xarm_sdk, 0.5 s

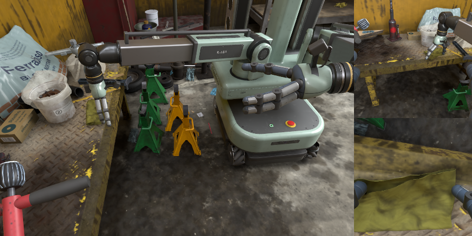R 235 -814 466, 2 -3 -100, 98 21 1, 121, tips 0 -65 145, 12 89 139, -12 56 147. L 540 -370 760, -27 -95 -18, -96 28 0, 126, tips 0 75 145, 12 -74 147, -12 -74 147. Camera 916 -546 1024, -73 3 -68, 8 100 -4
right.set_servo_cartesian([234.9, -813.9, 466.4, 179.4, 2.1, 101.9])
right.set_gripper_position(814)
right.move_thumb(0.0, -65.4, 144.9)
right.move_index(11.5, 89.1, 139.2)
right.move_middle(-11.5, 55.8, 147.0)
left.set_servo_cartesian([540.2, -369.5, 759.6, -179.8, -79.8, -106.3])
left.set_gripper_position(850)
left.move_thumb(0.0, 75.1, 145.5)
left.move_index(11.5, -74.1, 146.5)
left.move_middle(-11.5, -74.1, 146.5)

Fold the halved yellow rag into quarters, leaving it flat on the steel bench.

right.set_servo_cartesian([234.6, -814.0, 478.8, 178.4, 2.1, 102.0])
right.set_gripper_position(797)
right.move_thumb(0.0, -63.2, 145.6)
right.move_index(11.5, 89.4, 139.0)
right.move_middle(-11.5, 56.2, 146.9)
left.set_servo_cartesian([540.3, -369.6, 759.5, -179.9, -79.8, -106.3])
